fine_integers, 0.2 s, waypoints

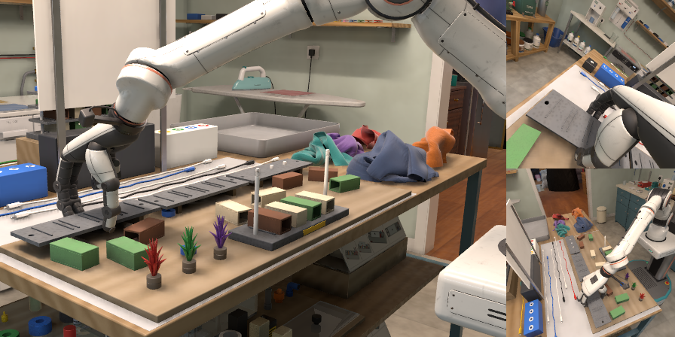R 775 340 897, 0 0 -100, 100 0 0, 79, tips 21 16 177, 34 116 178, 9 117 178, -14 57 85, -30 57 77. Base. Camera -74 975 1233, 59 -78 -23, -79 -61 3
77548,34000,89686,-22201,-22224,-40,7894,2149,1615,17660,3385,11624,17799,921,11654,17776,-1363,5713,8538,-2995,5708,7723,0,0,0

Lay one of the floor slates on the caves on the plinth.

77530,34030,90952,-22207,-22229,-81,6406,2249,4215,17359,3285,10224,17699,909,10269,17564,-1363,5813,8138,-2978,5775,7505,-4,2,1
